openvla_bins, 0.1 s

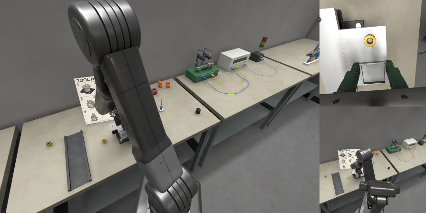R -176 129 769, 0 73 68, 48 60 -64, 46. Base. Camera 736, 0 -73 -68

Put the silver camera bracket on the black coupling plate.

128 128 129 128 128 128 84 128 128 128
